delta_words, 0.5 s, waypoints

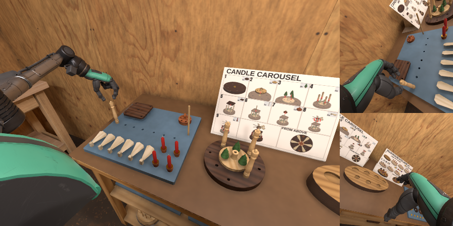R 540 177 -57, 15 97 20, 57 -25 78, 96, tips 15 -12 123, 21 106 124, 4 106 125, -13 107 122, -28 104 102. L -294 339 616, 0 100 1, -90 1 -44, 29, tips 15 -25 125, 24 -68 125, 6 -69 125, -10 -40 66, -21 -39 59. Base. Head 36 32. Camera 510, -3 58 81, 100 5 0

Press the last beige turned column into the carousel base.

R right 0 L right 1 down 29 away 1 tipaway 0 close 1t500500500m500500500r500500500l500500500 B500500500
